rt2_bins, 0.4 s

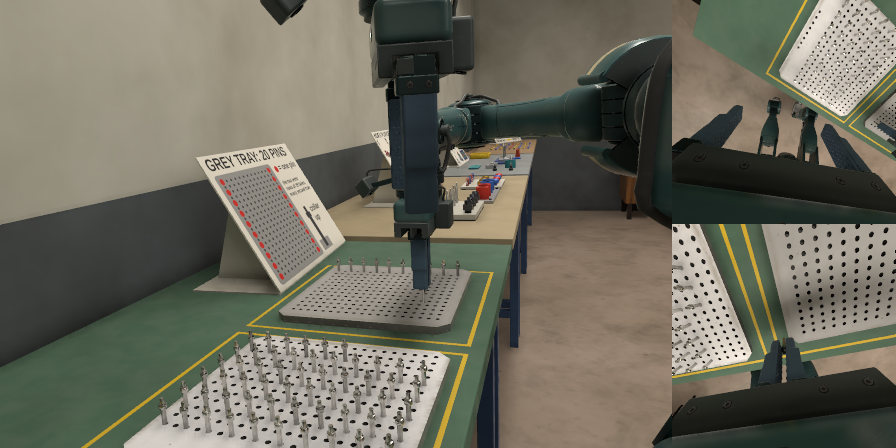R 354 -214 86, 0 0 -100, -32 -95 0, 7. L 397 126 268, 0 0 -100, 0 -100 0, 110. Base. Camera 436 520 319, 5 -98 -19, -100 -4 -7

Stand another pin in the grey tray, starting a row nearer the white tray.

0 113 108 107 128 128 128 254 128 128 128 128 128 128 0 128 128 128
